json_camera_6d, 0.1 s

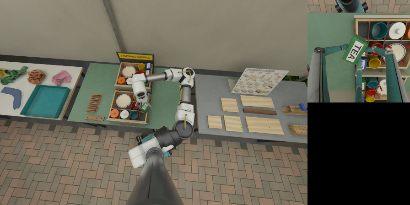R -84 24 906, 2 36 93, -82 -53 22, 46, tips 0 -43 198, 18 13 197, -18 14 197. Base. Camera 1082, 0 -36 -93
{"arm": {"position": [-0.084, 0.024, 0.906], "rotation": [-0.573, 0.769, -0.286, -0.820, -0.530, 0.218], "gripper": 0.046, "thumb": [0.000, -0.043, 0.198], "index": [0.018, 0.013, 0.197], "middle": [-0.018, 0.014, 0.197]}, "base": [0.000, 0.000, 0.000]}

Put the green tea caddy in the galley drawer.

{"arm": {"position": [-0.118, 0.076, 0.896], "rotation": [-0.291, 0.891, -0.349, -0.957, -0.265, 0.123], "gripper": 0.031, "thumb": [0.000, -0.009, 0.191], "index": [0.018, -0.010, 0.192], "middle": [-0.018, -0.009, 0.193]}, "base": [0.000, 0.000, 0.000]}
